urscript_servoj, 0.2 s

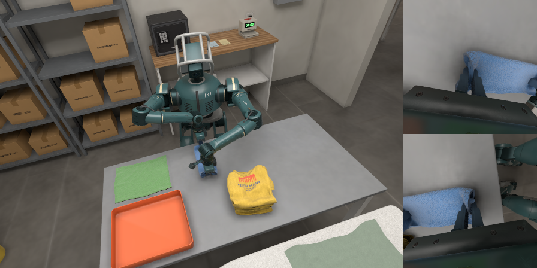R joints 108 14 -105 127 -91 73 10, 299 -2 823, 16 3 -99, -97 -20 -16, 9. L joints 95 15 -98 74 -75 88 -20, 491 35 822, -16 -3 -99, -97 -20 16, 9. Torso joints 256. Base. Camera 1266 86 1818, -74 -6 -68, 0 100 -9
servoj([1.8908, 0.2411, -1.8330, 2.2120, -1.5863, 1.2695, 0.1819]) # right
rq_move(234) # right
servoj([1.6561, 0.2540, -1.7176, 1.2973, -1.3018, 1.5308, -0.3480]) # left
rq_move(235) # left
set_torso([0.256])
set_base([0.000, 0.000, 0.0000])

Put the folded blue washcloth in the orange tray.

servoj([1.9029, 0.2500, -1.8062, 2.1978, -1.5303, 1.2868, 0.1495]) # right
rq_move(243) # right
servoj([1.6791, 0.2605, -1.7136, 1.3189, -1.3106, 1.5363, -0.3319]) # left
rq_move(244) # left
set_base([0.000, 0.000, 0.0001])
